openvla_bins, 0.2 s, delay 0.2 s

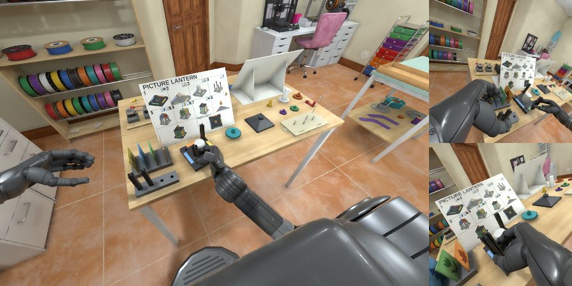R -65 50 623, -76 7 64, 43 -69 58, 11, tips 15 32 125, 24 58 126, 6 59 125, -10 42 56, -22 41 51. L -338 69 415, 78 20 59, 30 71 -64, 50, tips 15 -14 124, 21 -79 126, 4 -79 125, -12 -80 122, -28 -82 109. Base. Head -23 48. Camera 1467, 0 -67 -75

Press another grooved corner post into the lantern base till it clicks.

144 117 144 128 150 153 0 128 128 128 128 128 128 128 128 128 128 128 128 128 128 128 128 128 128 128 128 128 132 128 128 128 128 128 128 128 128 128 128 128 128 128 128 128 128 128 128 128 128
